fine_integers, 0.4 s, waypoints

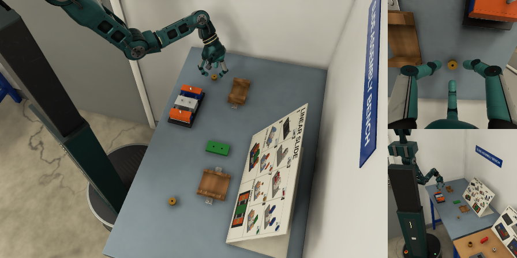R 478 -202 57, 0 0 -100, -1 100 0, 50, tips 0 -34 153, 29 17 153, -29 17 153. Base. Camera -224 -876 1128, 34 42 -84, 70 -71 -6
47805,-20168,5687,-194,31397,40,5023,0,-3358,15260,2901,1675,15300,-2873,1659,15303,0,0,0

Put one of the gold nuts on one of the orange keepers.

47830,-20157,2068,-189,31404,42,5057,0,-3364,15257,2911,1642,15306,-2888,1652,15298,-14,1,-1
